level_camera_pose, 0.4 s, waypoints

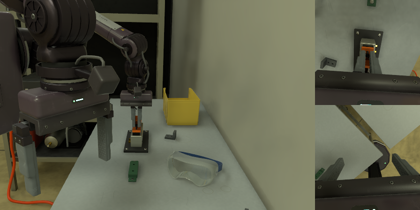R -120 206 347, 0 100 0, -62 0 -78, 110. L -69 360 922, 0 100 0, -100 0 -3, 9. Base. Camera 460, 1 30 95, 100 -2 0
R470551337500600500438500422110 L483590480500600500400500497009 B500500500

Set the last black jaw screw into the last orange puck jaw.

L483591480500600500400500497000
